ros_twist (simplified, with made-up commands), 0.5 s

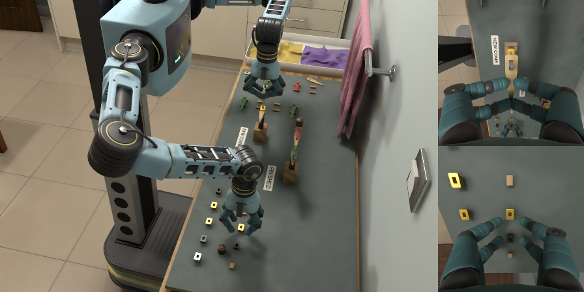R 396 -343 61, 0 0 -100, 100 6 0, 26, tips 19 -21 131, 19 21 131, -19 21 131, -19 -21 131. L 365 34 210, 0 0 -100, 100 6 0, 4, tips 19 10 108, 19 -10 108, -19 -6 108, -19 6 108. Base. Camera 527 -1064 976, -20 73 -66, 96 27 2

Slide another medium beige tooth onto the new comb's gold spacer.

right_twist: {linear: {x: 0.000, y: 0.000, z: 0.000}, angular: {x: 0.00, y: 0.00, z: 0.00}}
right_gripper: {position: 0.027}
right_thumb: {thumb_x: 0.000, thumb_y: 0.000, thumb_z: 0.000}
right_index: {index_x: 0.000, index_y: 0.000, index_z: 0.000}
right_middle: {middle_x: 0.000, middle_y: 0.000, middle_z: 0.000}
right_ring: {ring_x: 0.000, ring_y: 0.000, ring_z: 0.000}
left_twist: {linear: {x: -0.003, y: -0.002, z: -0.060}, angular: {x: 0.00, y: 0.00, z: 0.00}}
left_gripper: {position: 0.001}
left_thumb: {thumb_x: 0.000, thumb_y: 0.000, thumb_z: 0.000}
left_index: {index_x: 0.000, index_y: 0.000, index_z: 0.000}
left_middle: {middle_x: 0.000, middle_y: 0.000, middle_z: 0.000}
left_ring: {ring_x: 0.000, ring_y: 0.000, ring_z: 0.000}
cmd_vel: {linear: {x: 0.000, y: 0.000}, angular: {z: 0.000}}
